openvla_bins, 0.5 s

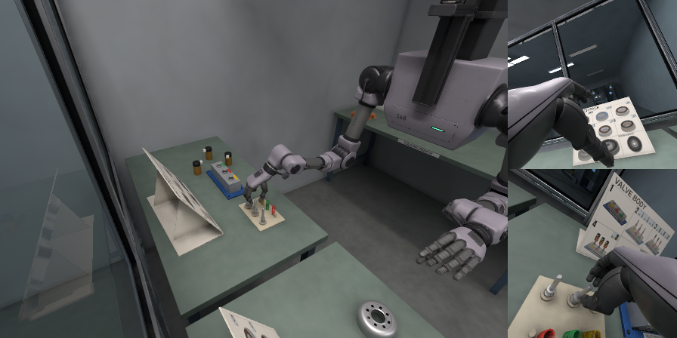R 8 132 1079, -5 86 50, -96 10 -27, 24, tips 15 27 124, 22 67 125, 5 66 125, -11 40 67, -27 38 59. L 406 215 601, -79 60 14, 41 35 84, 96, tips 15 12 123, 26 -105 124, 5 -106 125, -16 -106 122, -40 -102 103. Base. Camera 786, 0 -84 -54

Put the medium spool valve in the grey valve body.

128 132 129 128 128 128 30 128 136 126 128 124 127 128 124 127 128 127 127 128 128 127 128 128 128 128 128 128 255 128 128 128 128 128 128 128 128 128 128 128 128 128 128 128 128 128 128
